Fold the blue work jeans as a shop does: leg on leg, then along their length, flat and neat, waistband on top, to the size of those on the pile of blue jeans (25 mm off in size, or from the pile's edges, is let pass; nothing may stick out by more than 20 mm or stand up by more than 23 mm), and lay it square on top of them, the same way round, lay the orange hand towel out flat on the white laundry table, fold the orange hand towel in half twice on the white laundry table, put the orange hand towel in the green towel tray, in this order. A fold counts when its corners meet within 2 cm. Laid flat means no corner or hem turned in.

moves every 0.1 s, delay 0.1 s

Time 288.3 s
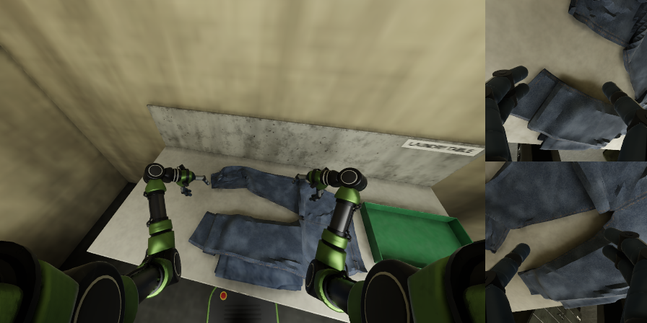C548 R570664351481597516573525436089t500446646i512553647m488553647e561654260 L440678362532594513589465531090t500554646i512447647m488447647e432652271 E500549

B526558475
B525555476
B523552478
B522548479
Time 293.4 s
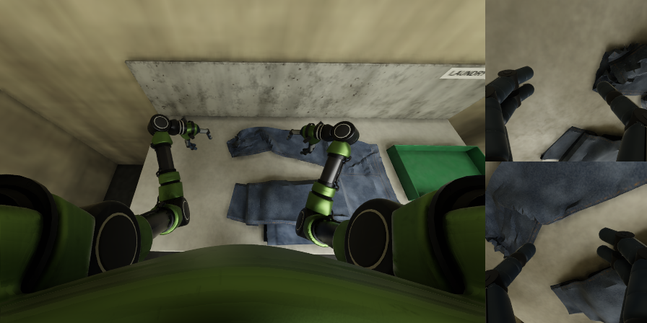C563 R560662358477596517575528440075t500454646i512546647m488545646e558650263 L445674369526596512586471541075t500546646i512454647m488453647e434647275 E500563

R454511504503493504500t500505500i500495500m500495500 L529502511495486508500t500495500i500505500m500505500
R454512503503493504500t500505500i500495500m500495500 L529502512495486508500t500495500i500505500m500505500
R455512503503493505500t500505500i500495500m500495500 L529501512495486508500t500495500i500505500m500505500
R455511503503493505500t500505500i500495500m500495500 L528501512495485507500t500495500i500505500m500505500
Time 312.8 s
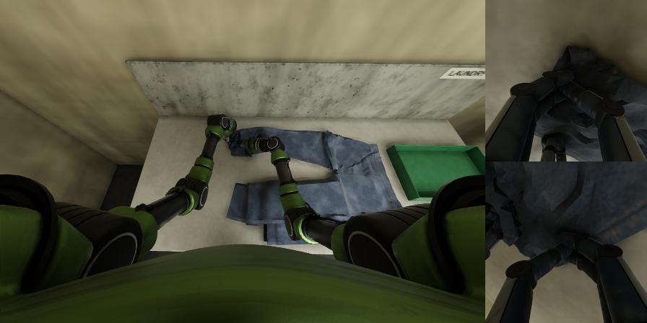C562 R499699369462591519581542460000t500500642i512500645m488501644e548650266 L479700388499600501563499578000t500500644i512500646m488498646e450641291 E500563

hold
R500502498
hold
L500500500
L500500502
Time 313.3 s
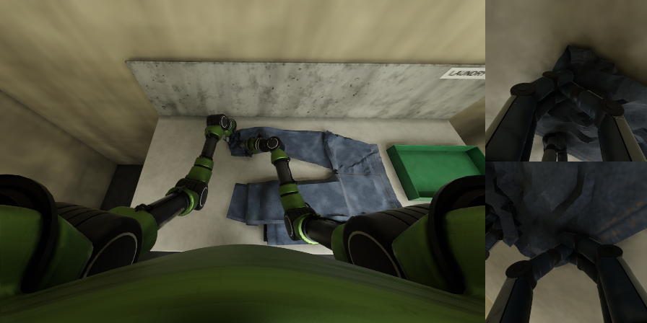C563 R499699369462591519581542460000t500500642i512500645m488501644e548650266 L479699388500600501563499577000t500500644i512500646m488499646e450641290 E500563

R499503498 L499500504
L498500506
L497501508
L496501510
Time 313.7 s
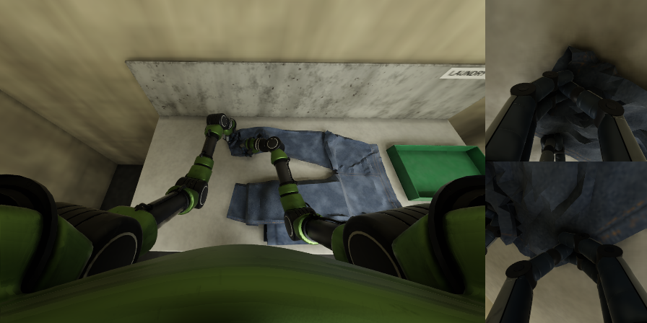C563 R499699369462591519581542460000t500500642i512500645m488501644e548650266 L479699389500600501564499577000t500500644i512500646m488499646e450640292 E500563

L496500511
R500503499 L496501511
L496501511
L496501510
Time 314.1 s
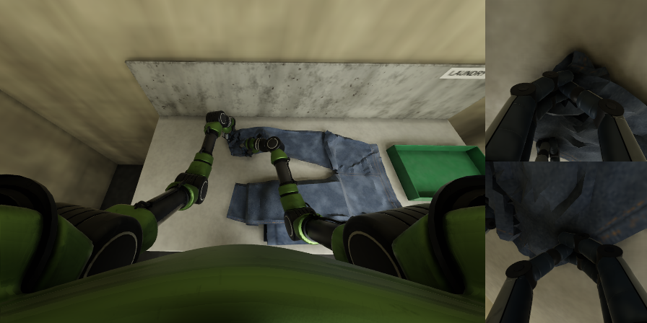C563 R499699369462591519581542460000t500500642i512500645m488501644e548650266 L478700393500600501563499577000t500500644i512500646m488499646e450638295 E500563

L496500511
L497500511
L497501511
L497500511
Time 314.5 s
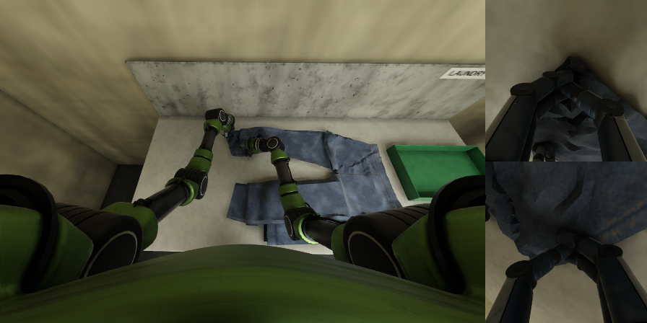C562 R499699369462591519581542460000t500500642i512500645m488501644e548650266 L477699397500600501563499577000t500500644i512500646m488499646e450636299 E500563

L496501511
L496500511
L496500511
L496500511500500501500
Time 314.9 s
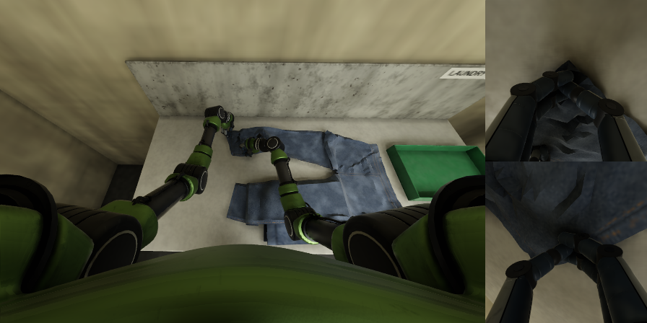C562 R499699369462591519581542460000t500500642i512500645m488501644e548650266 L476699400500600501563499577000t500500644i512500646m488499646e450633303 E500563

L496500511
L496500511
L496500510
L497500509
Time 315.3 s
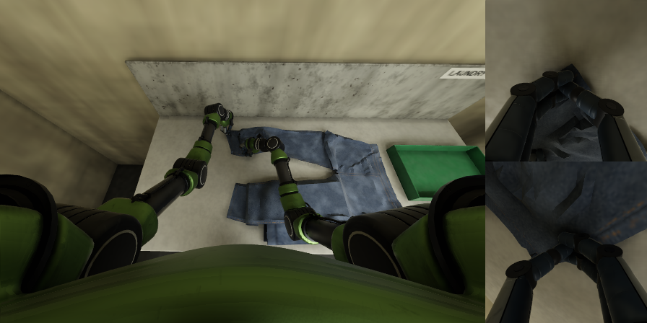C563 R499699369462591519581542460000t500500642i512500645m488501644e548650266 L474699404499600501564500577000t500500644i512500646m488499646e450630307 E500563

L498500507
hold
L499500502
hold
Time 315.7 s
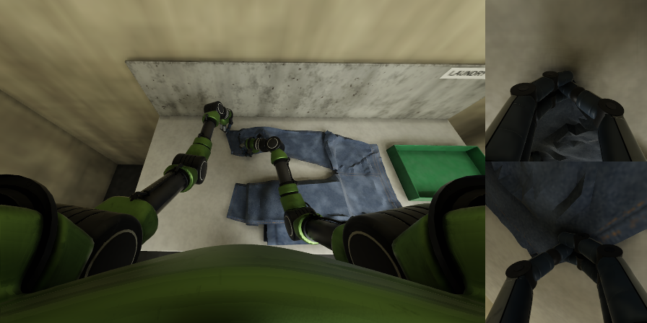C563 R499699369462591519581542460000t500500642i512500645m488501644e548650266 L474700406499600501564500577000t500500644i512500646m488499646e450628309 E500563

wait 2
L499496499
L499492499
L498487499
L496482498t500480487i500518490m500517491
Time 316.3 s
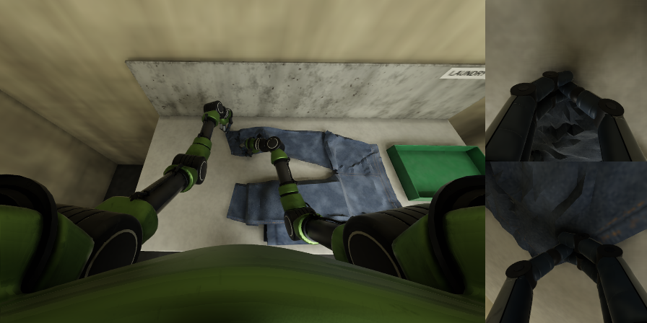C563 R499699369462591519581542460000t500500642i512500645m488501644e548650265 L473698406499600501564500577000t500500644i512500646m488499646e450628309 E500563

L494476496500499499500t500496496i500503497m500502497
L491473493500500499500t500528504i500471503m500472503
L488474490501504497500t500549503i500456502m500455502
L486478487503509496500t500547503i500452501
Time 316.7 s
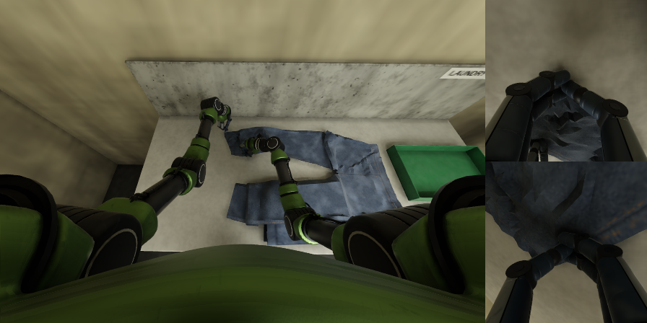C563 R499699369462591519581542460000t500500642i512500645m488501644e548650265 L471691405500600501563499577005t500511645i512489647m488488647e449630307 E500563

L485481484504513494500t500531499m500473499
L483483482505516493500t500515498i500483498m500483498
L482483481506517492500
L480484481506517492500t500504499
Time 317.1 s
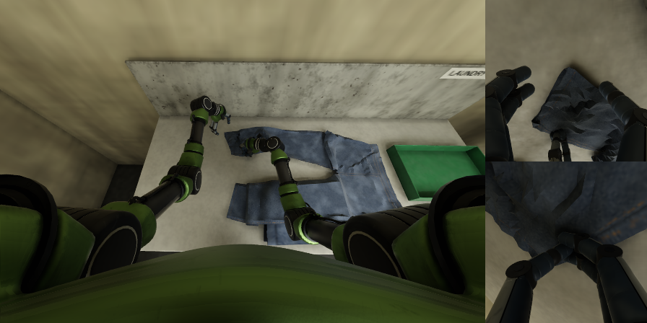C563 R499699369462591519581542460000t500500642i512500645m488501644e548650265 L466685400507600506573491567084t500551646i512449647m488451648e445634302 E500563

L480483481506517492500
L480483481505517493500
L482485482505515493500
L485487484504513494500
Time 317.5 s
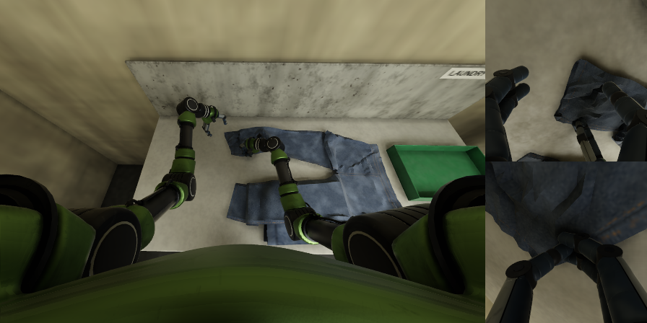C563 R499699369462591519581542460000t500500642i512500645m488501644e548650266 L460679395517598510584480551090t500554646i512448647m488447647e440638296 E500563

L489491487503511495500
L492493490502508497500
L495496494501505498500
hold
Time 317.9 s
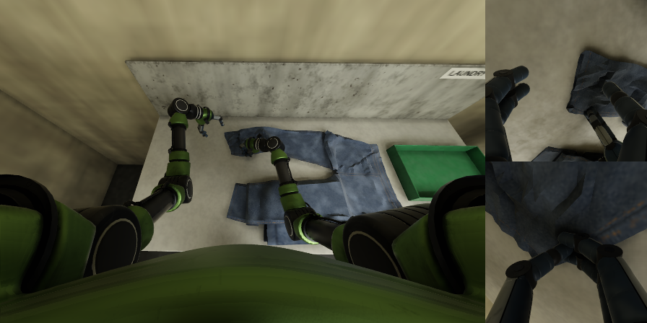C563 R499699369462591519581542460000t500500642i512500645m488501644e548650266 L456677391523597511588474540090t500554646i512448647m488447647e436639294 E500563

hold
hold
R501496497 L505501498499498501500t500496500i500503500m500503500
R502489496 L511502497499496503500t500495500i500504500m500504500
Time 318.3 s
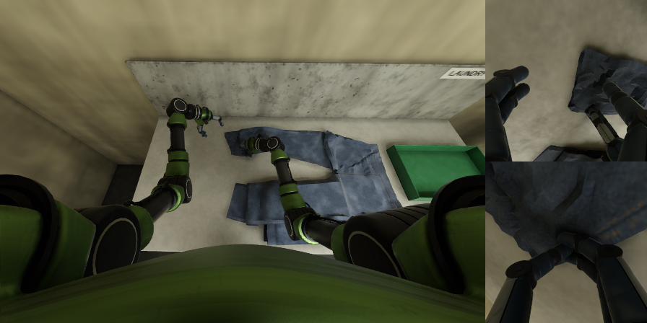C563 R499699369462591519581542460000t500500642i512500645m488501644e548650266 L456676391524596511588473539090t500554646i512448647m488447647e436639294 E500563

R503478495 L520505495498493505500t500495500
R507468494499500501500 L528506493497491506500t500495500i500504500m500504500
R517461493 L533508492496489507500t500495500i500504500m500504500
R529458492499500500500 L533508492496488508500t500495500i500504500m500504500
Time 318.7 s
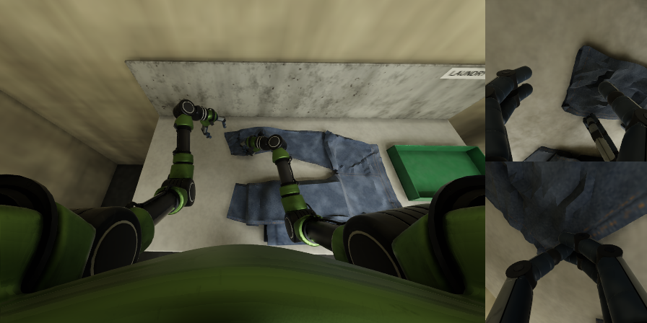C563 R501692367462591518581542460000t500500642i512500645m488501645e548650264 L462678389518598510586479547079t500548646i512452647m488452647e439641291 E500563

R543463492498502498500 L528508493497489507500t500495500i500504500m500504500
R553471492497505495500t500515491i500487493m500488494 L521507494497491506500t500495500i500504500m500504500
R559478492496507494500 L514506496497493504500t500495500i500504500m500504500
R561482491495507493500 L510505497497495503500t500495500i500504500m500505500
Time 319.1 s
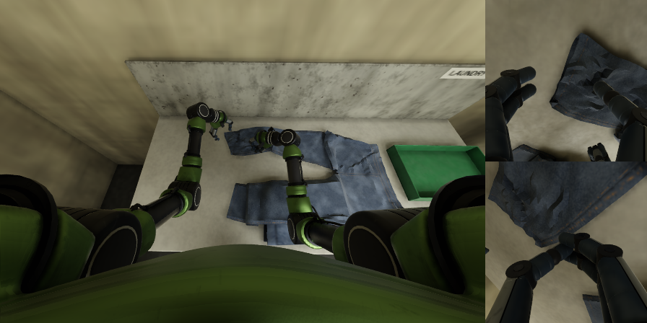C563 R514681365465592517581539456000t500500642i512500645m488502645e550650262 L471681387509599508581488557069t500542646i512456647m488456647e444642289 E500563

R563485491495507493500t500515492i500488493m500489494 L508504497498495503500t500495500i500505500m500505500
R565487490495507493500 L507504498498496503500t500495500i500505500m500505500
R566487490496507494500t500514492 L507504497498496503500t500495500i500505500m500505500
R566487489496507494500t500512493i500489494m500490495 L507505498498496503500t500495500i500505500m500505500
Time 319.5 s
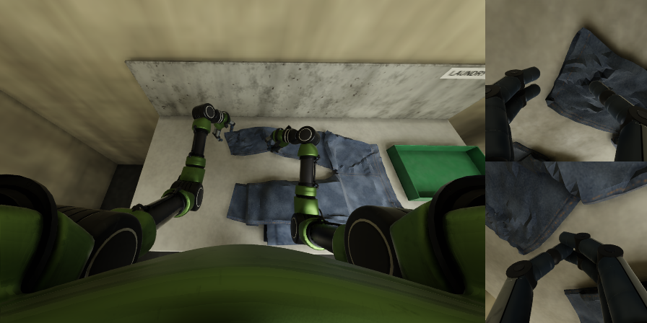C563 R535676362473595515580531448000t500500643i512501645m488502645e553651261 L473683386506600505578493562058t500537646i512462647m488461647e446642289 E500563

R565488489496507494500 L507505497498495503500t500495500i500505500m500505500
R564489490496506494500t500513493 L506505498498495502500t500495500i500505500m500505500
R564490492496506494500 L505505497498495502500t500495500i500505500m500505500
R564491493496506494500 L506505498498496502500t500495500i500506500m500506500
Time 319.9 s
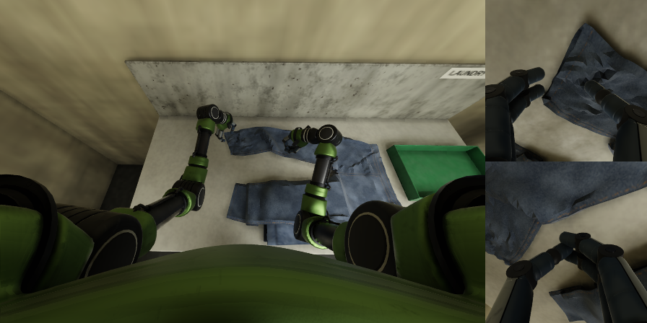C563 R556672359479597513577524441000t500500643i512501645m488502645e555650262 L475684386502600503575496566047t500531646i512467647m488467647e447641289 E500563

R565494495496506494500t500512493i500489494m500490495 L506505498498497503500t500495500i500506500m500506500
R565498496496506494500i500490494m500491495 L506504498499497502500t500495500i500506500m500506500
R565502498496505495500i500489494m500490495 L505504498t500495500i500506500m500506500
R565505499497504495500t500513493 L504504498t500495500i500506500m500506500
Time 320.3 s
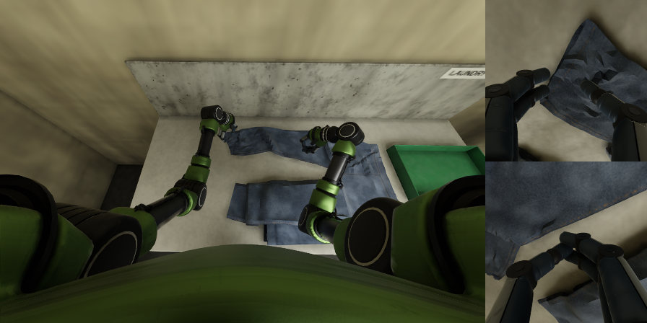C563 R578671357486599510574517435000t500500643i512501645m488502645e561649266 L477686385500600501572500569035t500525646i512474647m488473647e448641290 E500563

R564508499497504496500t500515492i500487493m500488494 L504505498t500495500i500506500m500506500
R562510499497504496500t500514492 L503505498t500495500i500506500m500506500
R562510499497504496500t500513493i500488494m500489495 L503504498t500495500i500506500m500506500
R562511499497503496500t500511494i500490495m500491495 L503503499t500495500i500506500m500506500
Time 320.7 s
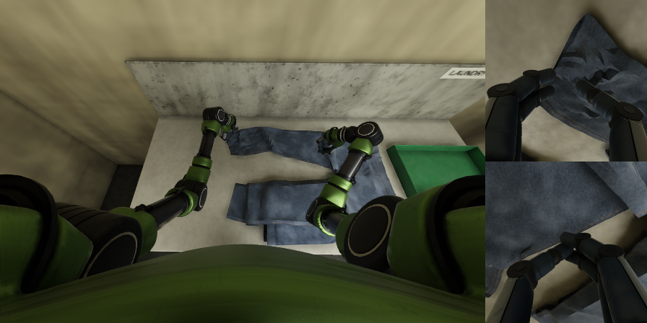C563 R598674357490599507572512431000t500500643i512501645m488502645e568647271 L479688385500600501572500569022t500519646i512480647m488480647e449641289 E500563

R562511499497503496500 L503503499t500495500i500506500m500506500
R562512499497503496500t500510494m500491495 L503504498t500495500i500506500m500506500
R563513500496504496500t500511493i500489494m500490495 L503504498t500495500i500506500m500506500
R563513501496504496500t500512493i500488494m500489495 L502505498t500495500i500506500m500506500
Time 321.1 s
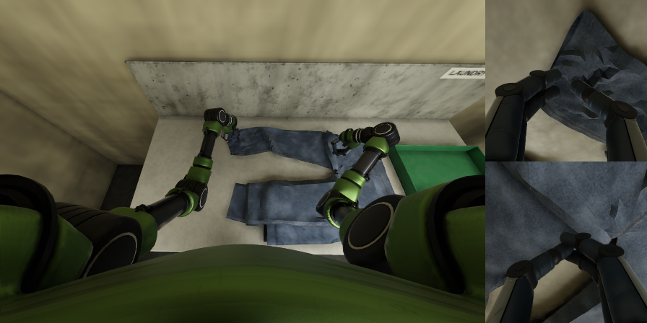C563 R619678357494600504570507428000t500500643i512501646m488503645e577642277 L480689385500600501572500569009t500513646i512487647m488487647e449641289 E500563

R563514501496504495500t500514492i500487493m500488494 L503505498t500495500i500506500m500506500
R560516500497504495500t500515491i500486492m500487493 L503506499t500495500i500507499m500506499
R549521500t500514492i500487493m500488494 L503508499t500497499i500504499m500504499
R536526499 L502509499t500489495i500509496m500509496
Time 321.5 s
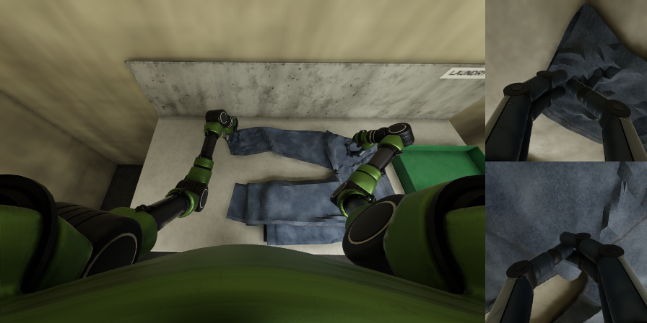C563 R640683357498600499566501425000t500500643i512501645m488502645e588635283 L481691384500600501572500569000t500507646i512494647m488493647e449641289 E500563

R521527499t500515491i500487493m500487493 L501509499t500482490i500515493m500515493
R511523499m500488494 L499509499t500477486i500518490m500518490
R504515499 Lt500480488
Rt500514492
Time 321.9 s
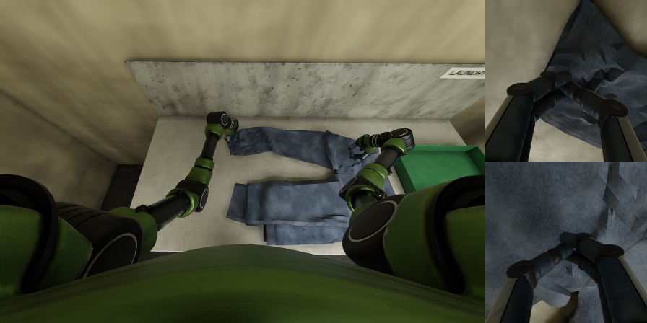C563 R647692357499600499566500425000t500500642i512501645m488502645e595631285 L481694384500600501572500569000t500501642i512498645m488498645e449641289 E500563

R499502499 Lm500515492
hold
hold
hold
hold
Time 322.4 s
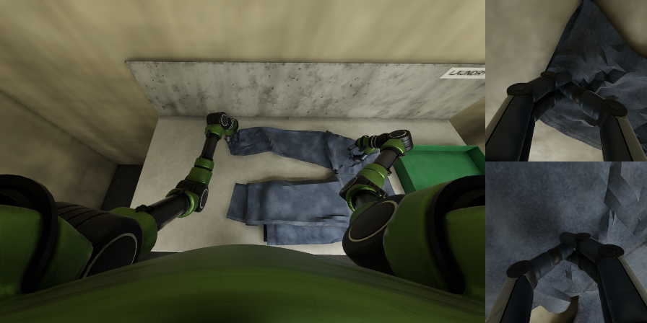C563 R647693357499600499566500425000t500500643i512501645m488502645e595630286 L481695384500600501572500569000t500501642i512498645m488498645e449641289 E500563

hold
R498498499
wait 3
R499498499
hold
R499500499
R500502499 L498499499
R500504499
R500505499
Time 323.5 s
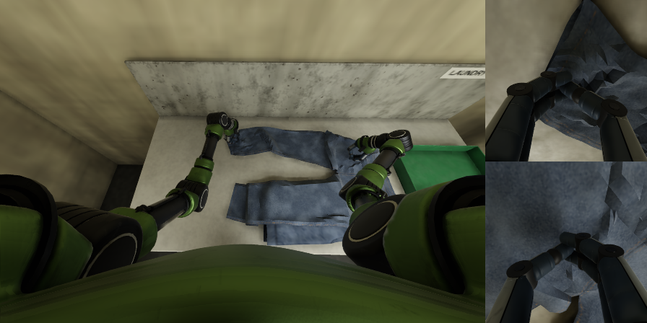C563 R647694357499600499566500425000t500500643i512501645m488502645e595630285 L481695384500600501572500569000t500501642i512498645m488498645e449641289 E500563

R499506499
R499506499500501500500
R499506498
R499506498
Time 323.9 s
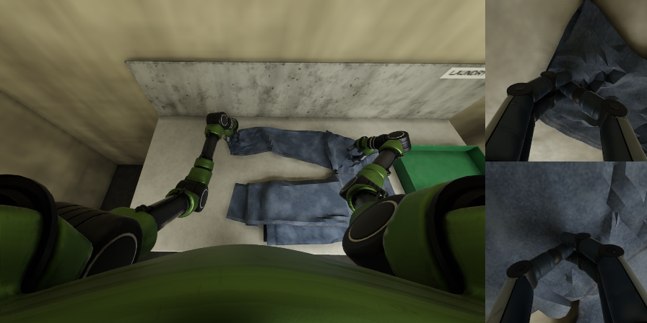C563 R647696357499600499566500425000t500500643i512501645m488502645e595630286 L481695384500600501572500569000t500501642i512498645m488498645e449641289 E500563

R499507498
R499507498
R500506499501500499500t500518489i500483491m500485492
R499505498
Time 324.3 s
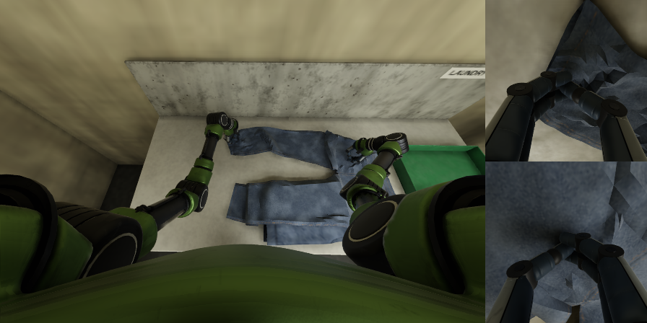C563 R647698357499600499565500424000t500500643i512501645m488502645e595630286 L481695384500600501572500569000t500501642i512498645m488498645e449641289 E500563

R499505498i500483491
R499499499
hold
hold
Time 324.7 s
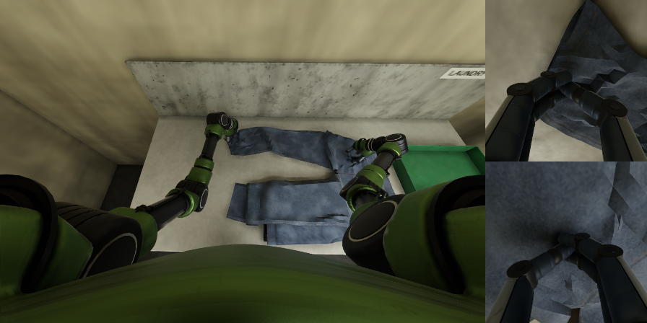C563 R648699357500600500565500424000t500501642i512500645m488501644e596630286 L481695385500600501572500569000t500501642i512498645m488498645e450641289 E500563

hold
R498499499
hold
hold
hold
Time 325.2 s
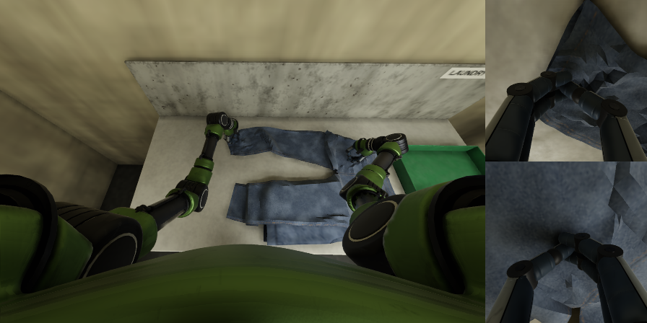C563 R648698357500600500565500424000t500501642i512500645m488502645e595630286 L481695384500600501572500569000t500501642i512498645m488498645e449641289 E500563

R499501499
Rt500517489
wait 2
R498501499
hold
R498502499 L499501499
L499504499
L499506499
R499501499 L499507499
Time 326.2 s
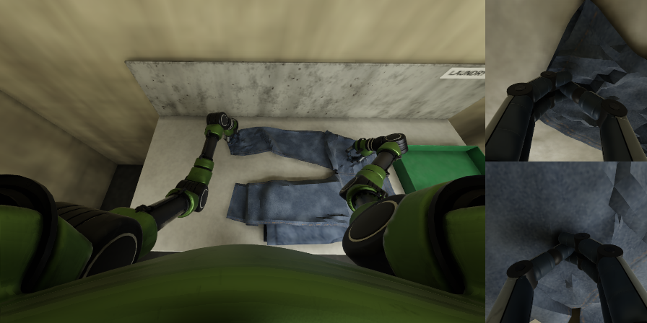C563 R648699357500600500565500424000t500501642i512500645m488502645e595630286 L481695385500600501572500569000t500501642i512498645m488498645e450641289 E500563

L499507500
L499507500
L499507500
L499507499
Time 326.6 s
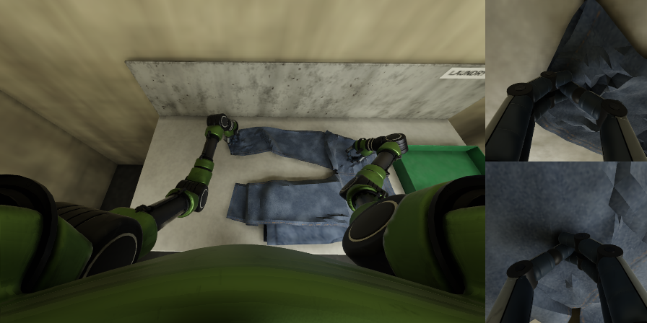C563 R648699357500600500565500424000t500501642i512500645m488502645e595630286 L481698385500600501572500569000t500501642i512498645m488498645e450641289 E500563

L499507499
L499507499
L500507500
R498502499 L499499499i500515492
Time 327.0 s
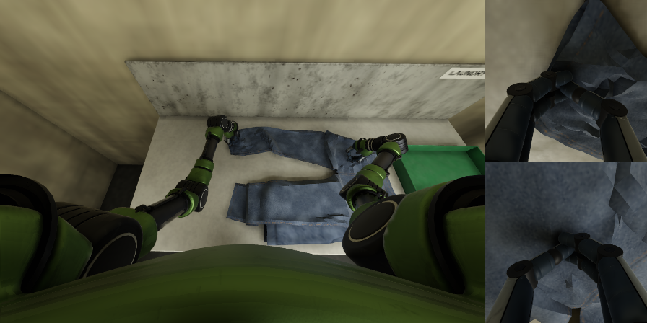C563 R648699357500600500565500424000t500501642i512500645m488502645e595630286 L481700385500600501572500569000t500501642i512499645m488498645e449641289 E500563

L499499499
hold
hold
hold
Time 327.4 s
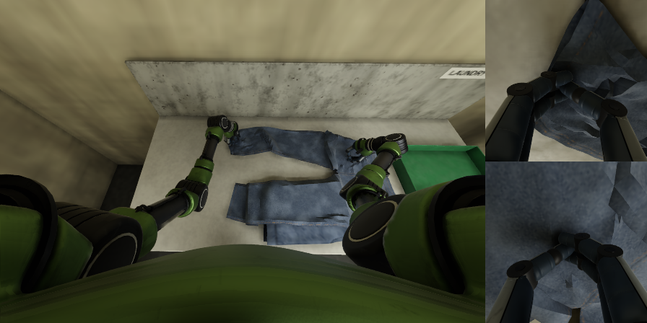C563 R648699357500600500565500424000t500501642i512500645m488502645e595630286 L481700385500600501572500569000t500501642i512499645m488498645e449641289 E500563

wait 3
L499500499
L496501499500501500500
L493501500500502500500
L488501501500504500500
L485501502500504500500
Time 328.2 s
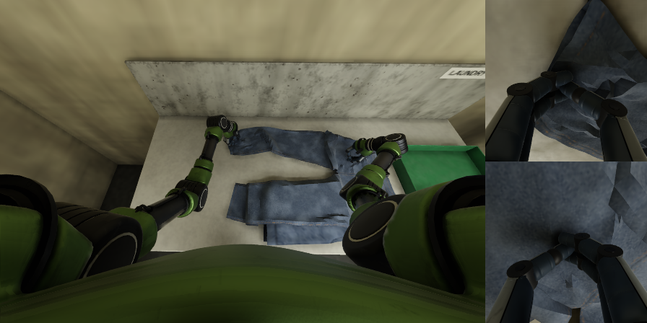C563 R648699357500600500565500424000t500501642i512500645m488502645e595630286 L480700385500600501573500568000t500501642i512499645m488498644e449641289 E500563

L482501502500505500500
L482501502500505500500
L481501502500505500500
L481501502500505500500
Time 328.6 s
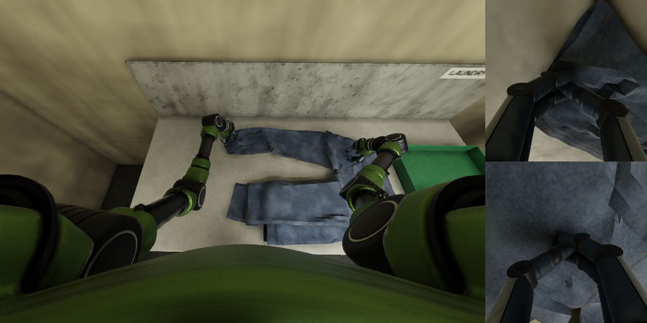C563 R648699357500600500565500424000t500501642i512500645m488502645e595630286 L475700386500600501577500564000t500501642i512499645m488499644e447641290 E500563

L481501502500505500500
L481501501500505500500
L481501501500505500500
L481501500500505500500
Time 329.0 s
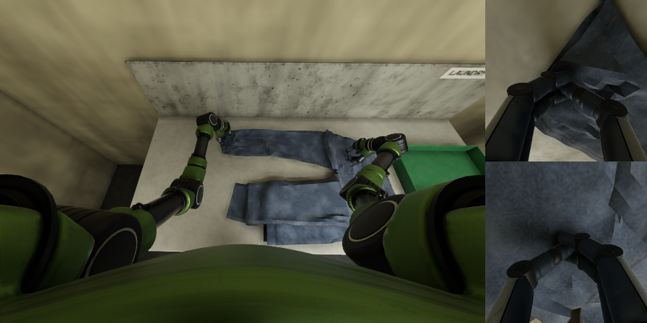C563 R648699357500600500565500424000t500501642i512500645m488502645e595630286 L469700387500600501580499560000t500501642i512499644m488499644e445641291 E500563

L481501499500505500500
L481501498500506500500
L481501497500506500500
L481501496500506500500
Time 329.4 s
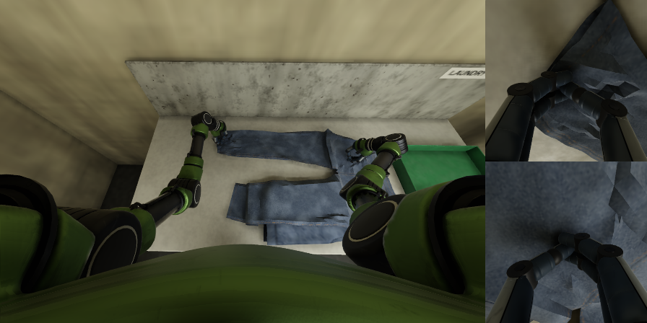C563 R648699357500600500565500424000t500501642i512500645m488502645e595630286 L463700387500600501584499555000t500501642i512499644m488499644e443641292 E500563

L481501496500506500500
L481501496500505500500
L482501496500505500500
L482501496500505501500
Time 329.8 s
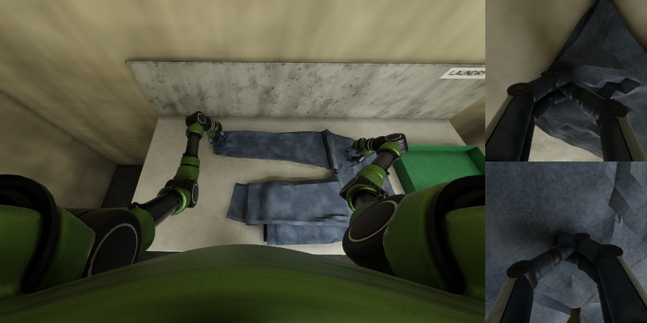C563 R648699357500600500565500424000t500501642i512500645m488502645e595630286 L458700386500600501587499549000t500501642i512499644m488499644e441641291 E500563

L484501496500505501500
L488501497
hold
L496501499500501500500
